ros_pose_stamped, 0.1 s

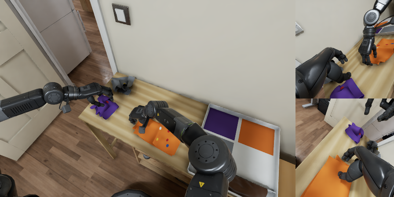R 484 132 855, 0 -2 -100, 2 100 -2, 43, tips 15 18 124, 24 76 125, 6 76 125, -10 40 66, -22 39 59. L 462 286 993, 24 -33 -91, -81 45 -38, 37, tips 15 -21 124, 24 -72 126, 6 -73 125, -10 -41 66, -21 -39 60. Base. Camera 182 -123 1613, 50 31 -81, 47 -88 -5
right_pose: {position: {x: 0.4840, y: 0.1315, z: 0.8552}, orientation: {x: 0.009, y: 1.000, z: -0.012, w: 0.002}}
right_gripper: {position: 0.0435}
right_thumb: {thumb_x: 0.0152, thumb_y: 0.0177, thumb_z: 0.1243}
right_index: {index_x: 0.0241, index_y: 0.0759, index_z: 0.1252}
right_middle: {middle_x: 0.0060, middle_y: 0.0765, middle_z: 0.1252}
right_ring: {ring_x: -0.0103, ring_y: 0.0397, ring_z: 0.0660}
right_little: {little_x: -0.0217, little_y: 0.0392, little_z: 0.0594}
left_pose: {position: {x: 0.4624, y: 0.2857, z: 0.9925}, orientation: {x: -0.483, y: 0.850, z: -0.207, w: 0.025}}
left_gripper: {position: 0.0369}
left_thumb: {thumb_x: 0.0147, thumb_y: -0.0206, thumb_z: 0.1242}
left_index: {index_x: 0.0236, index_y: -0.0723, index_z: 0.1257}
left_middle: {middle_x: 0.0064, middle_y: -0.0726, middle_z: 0.1253}
left_ring: {ring_x: -0.0098, ring_y: -0.0407, ring_z: 0.0657}
left_little: {little_x: -0.0211, little_y: -0.0387, little_z: 0.0597}
base: {forward: 0.0000, left: 0.0000, turn_left: 0.000}

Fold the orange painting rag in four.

right_pose: {position: {x: 0.4835, y: 0.1253, z: 0.8539}, orientation: {x: 0.008, y: 1.000, z: -0.012, w: 0.002}}
right_gripper: {position: 0.0332}
right_thumb: {thumb_x: 0.0153, thumb_y: 0.0231, thumb_z: 0.1241}
right_index: {index_x: 0.0241, index_y: 0.0709, index_z: 0.1252}
right_middle: {middle_x: 0.0060, middle_y: 0.0715, middle_z: 0.1252}
right_ring: {ring_x: -0.0104, ring_y: 0.0397, ring_z: 0.0662}
right_little: {little_x: -0.0214, little_y: 0.0388, little_z: 0.0596}
left_pose: {position: {x: 0.4625, y: 0.2856, z: 0.9926}, orientation: {x: -0.483, y: 0.850, z: -0.207, w: 0.025}}
left_thumb: {thumb_x: 0.0147, thumb_y: -0.0209, thumb_z: 0.1239}
left_index: {index_x: 0.0239, index_y: -0.0729, index_z: 0.1260}
left_middle: {middle_x: 0.0064, middle_y: -0.0729, middle_z: 0.1253}
left_ring: {ring_x: -0.0099, ring_y: -0.0409, ring_z: 0.0652}
left_little: {little_x: -0.0208, little_y: -0.0386, little_z: 0.0598}
